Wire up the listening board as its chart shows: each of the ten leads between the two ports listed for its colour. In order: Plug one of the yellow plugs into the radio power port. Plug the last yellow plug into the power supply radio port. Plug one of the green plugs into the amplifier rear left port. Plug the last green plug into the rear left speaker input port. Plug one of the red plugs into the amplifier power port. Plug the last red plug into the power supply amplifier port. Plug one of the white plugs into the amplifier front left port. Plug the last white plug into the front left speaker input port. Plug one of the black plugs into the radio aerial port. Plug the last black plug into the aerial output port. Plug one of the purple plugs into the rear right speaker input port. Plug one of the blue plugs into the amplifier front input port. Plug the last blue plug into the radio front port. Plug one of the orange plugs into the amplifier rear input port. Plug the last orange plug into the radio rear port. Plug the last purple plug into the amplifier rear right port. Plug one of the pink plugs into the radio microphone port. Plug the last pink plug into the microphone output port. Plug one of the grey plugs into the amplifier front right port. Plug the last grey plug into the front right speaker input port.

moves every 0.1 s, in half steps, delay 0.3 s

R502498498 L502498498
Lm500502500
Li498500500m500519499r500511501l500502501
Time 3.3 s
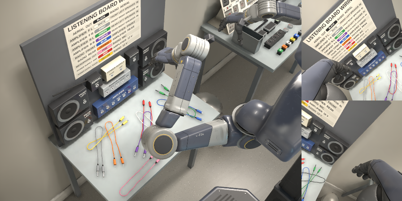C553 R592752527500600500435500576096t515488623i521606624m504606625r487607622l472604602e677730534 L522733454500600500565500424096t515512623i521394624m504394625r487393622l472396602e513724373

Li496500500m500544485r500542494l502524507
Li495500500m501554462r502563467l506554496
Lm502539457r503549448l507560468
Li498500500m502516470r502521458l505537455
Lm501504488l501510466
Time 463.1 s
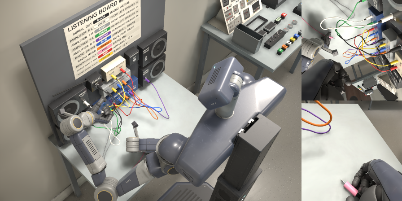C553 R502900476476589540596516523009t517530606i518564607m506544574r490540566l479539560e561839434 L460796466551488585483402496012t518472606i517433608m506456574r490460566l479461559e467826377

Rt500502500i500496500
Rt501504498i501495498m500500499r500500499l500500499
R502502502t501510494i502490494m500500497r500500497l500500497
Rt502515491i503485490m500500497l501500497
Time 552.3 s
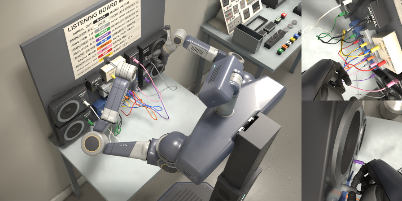C553 R501832563410538478531590530000t517538605i518562609m507545563r490543556l478542551e609810541 L485793502538539584540411524013t517473606i517433608m506456574r490460566l478461560e454788407

R550484496t500493502i499503498m500500506r500497503l500499504 L450510419511496489500e520562411
R562484497498500500500i500501499m500500506r500498506l500499503 L448516422511496489500e529566420
R562486497487504508500t500497499m500500506r500499504l501498503 L445520426511496489500e536566427
R556492495478506515500i500499500m500499505l501498503 L443524430511496489500e539560439
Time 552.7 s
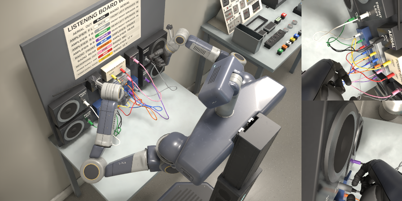C553 R505830562410538478531590531009t517532607i517567609m507544565r490542557l478541552e611810541 L475795484538529588531406517013t517473606i517433608m506456574r490460566l478461560e455800387

R552496496472508517500i500499500r500500502l501499503 L440528437511496491500
R548496494470508520500m500500502r500500502e539536469 L441528441511496491500
R548500494470508520500r500500502l500500502 L450526450509498491500
R548502494470508520500r500500502 L461520462505498493500
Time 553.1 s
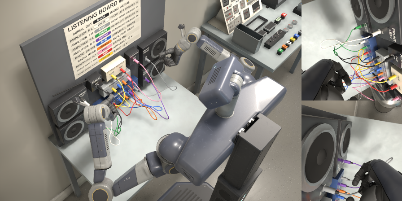C553 R518827562407529477525595519012t517528606i517567608m507543573r490540562l479539557e622814537 L462799468537517591522403509013t517473606i517433608m506456574r490460566l478461560e463814371

R548506494468508522500r500500502 L480512480
R548508494468508522500
R547510492470508520500 L502500500
R543508493474508517500
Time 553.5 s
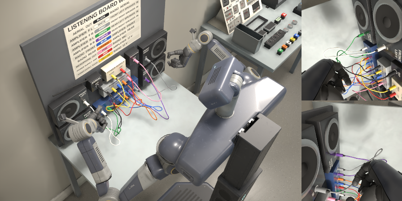C553 R528826561403510479511599495012t517528606i517567608m507544574r490540565l479539559e630823529 L452804458536510593516401504013t517473606i517433608m506456574r490460566l478461560e470824364

R526504495483504512500
hold
R502500498
hold
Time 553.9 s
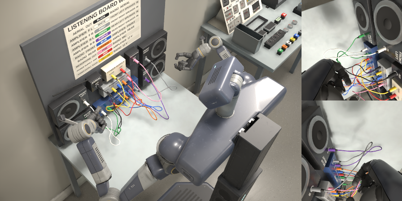C553 R538828560401491485495596473012t517528606i517567608m507544574r490540566l479539559e634835518 L452804458536510593517401504013t517473606i517433608m506456574r490460566l478461560e471824364

hold
L502498498
hold
R500498498 L500498496
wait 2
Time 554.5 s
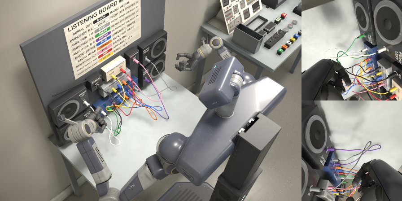C553 R538828560402491485495596473012t517528606i517567608m507544574r490540566l479539559e634835518 L452804458536510593517401504013t517473606i517433608m506456574r490460566l478461560e470824364

hold
hold
hold
hold
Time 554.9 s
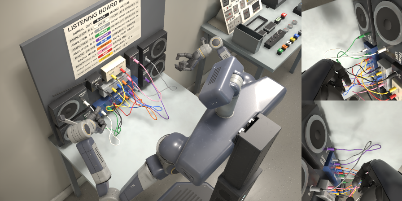C553 R537828560402491485495596473012t517528606i517567608m507544574r490540566l479539559e634835518 L452804458536510593517401504013t517473606i517433608m506456574r490460566l478461560e470824364

hold
hold
hold
hold
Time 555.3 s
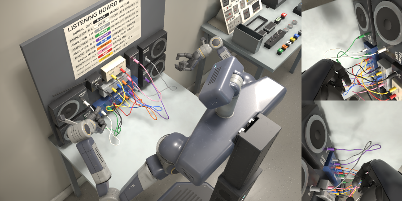C553 R537828560402491485495596473012t517528606i517567608m507544574r490540566l479539559e634835518 L452804458536510593517401504013t517473606i517433608m506456574r490460566l478461560e470824364

hold
hold
hold
hold
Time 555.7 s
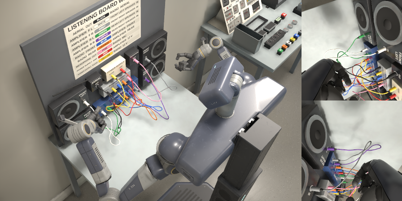C553 R537828560402491485495596473012t517528606i517567608m507544574r490540566l479539559e634835518 L452804458536510593517401504013t517473606i517433608m506456574r490460566l478461560e470824364

done
